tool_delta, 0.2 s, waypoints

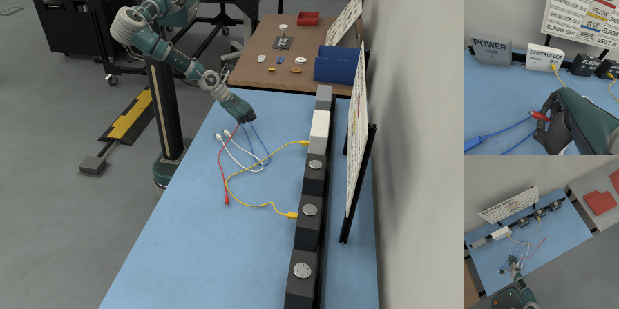R 32 790 1195, 23 93 29, 78 0 -62, 1, tips 18 35 105, 18 57 108, 7 45 63, -10 43 56, -22 41 51. Base. Camera 845, -2 63 78, 100 3 0

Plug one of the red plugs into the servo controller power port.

R500500500500500500499t500507497i501494497m500500500r500499500l501499500 B500508500
